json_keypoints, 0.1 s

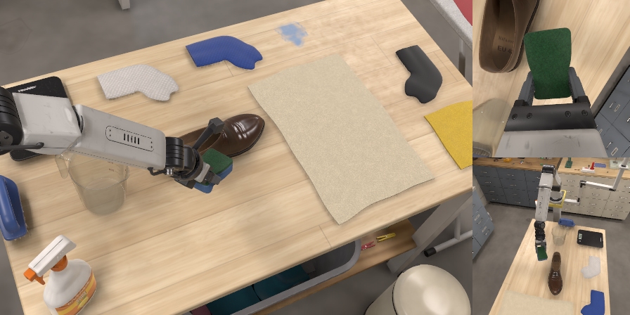R 686 12 131, 48 12 -87, 51 -85 16, 51. Camera 395 -514 1165, 30 44 -85, 90 -42 10
{"arm": {"points": [628.3, -2.8, 234.9, 668.1, 41.6, 124.9, 703.7, -18.1, 136.3]}}

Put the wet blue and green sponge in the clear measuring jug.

{"arm": {"points": [601.7, 15.5, 285.1, 634.0, 50.0, 169.4, 676.2, -2.2, 186.4]}}
